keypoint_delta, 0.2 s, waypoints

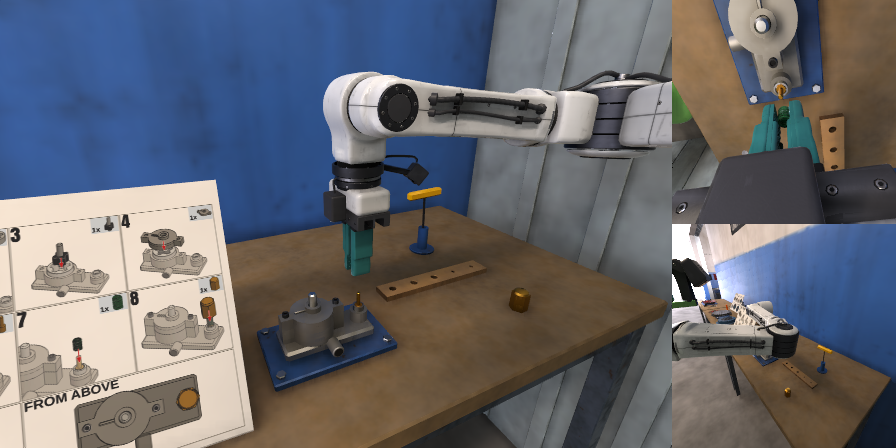R 28 239 438, 0 100 -1, -40 1 91, 12. Base. Camera 364, -1 37 93, 100 2 0

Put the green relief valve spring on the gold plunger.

R502510498498501504501501495 B500500500
